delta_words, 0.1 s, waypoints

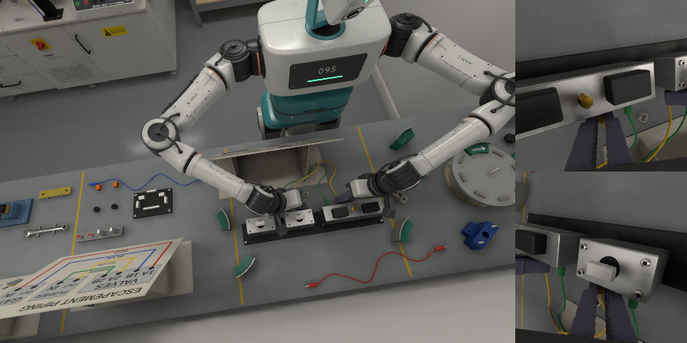R 102 837 204, 52 84 14, -83 54 -12, 11. L 237 837 224, -36 93 2, -92 -36 -14, 11. Base. Camera 894, -6 93 37, 100 6 0

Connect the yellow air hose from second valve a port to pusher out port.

R left 1 near 2 tipaway 1 open 12 L up 1 near 1 tipaway 0 open 12 B500500500
